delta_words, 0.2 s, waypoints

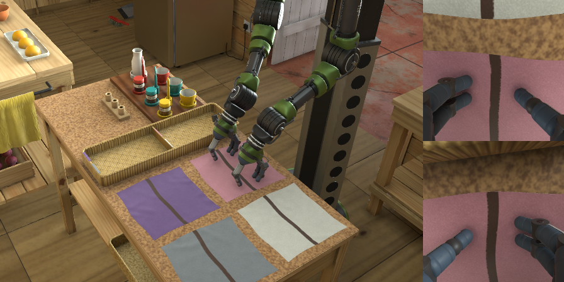R 84 1166 1422, 0 100 0, 83 0 55, 49, tips 0 -33 146, 12 33 146, -12 33 146. L 168 1166 1286, 0 100 0, -87 0 -49, 50, tips 0 34 146, 12 -33 147, -12 -33 147. Base. Camera 1183, 2 61 79, 100 -3 0

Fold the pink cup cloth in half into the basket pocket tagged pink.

R down 2 away 1 tipaway 1 close 23t500517495i500488498m500488498 L down 2 away 1 tipright 1 close 29t500480494i500515497m500515497 B500500500
